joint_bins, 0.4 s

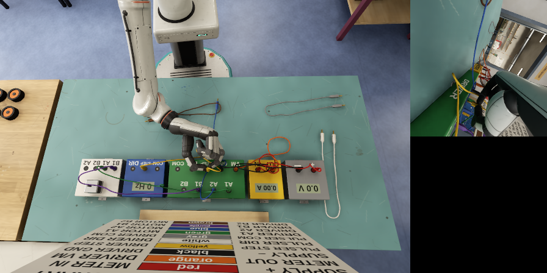R joints 9 40 100 -52 -69 -24, 820 88 90, 95 16 -27, -17 99 -1, 0, tips 24 54 154, 26 78 157, 9 64 88, -15 61 79, -31 59 72. Torso joints 495. Base. Camera 933 100 774, -32 -2 -95, 8 100 -5

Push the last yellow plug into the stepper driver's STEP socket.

129 127 129 128 128 128 0 128 128 128 128 128 128 128 128 129 128 128 128 128 128 128 128 128 128 128
